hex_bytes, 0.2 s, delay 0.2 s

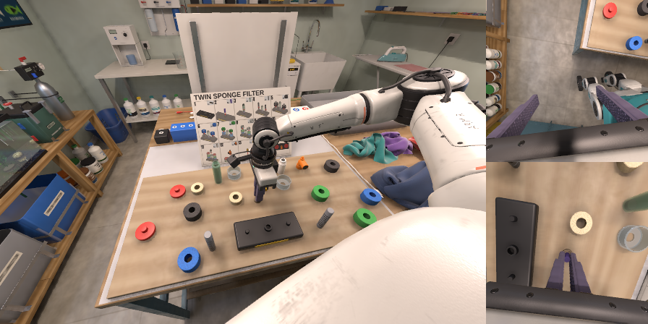R 54 483 331, 0 100 0, -21 0 98, 11. L -371 247 -102, 0 100 0, 88 0 48, 128. Base. Head -29 44. Camera 1376, 0 70 72, 100 0 0

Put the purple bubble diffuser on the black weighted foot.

80E6B16ED800800800FFF800800800800800800000800800800800800
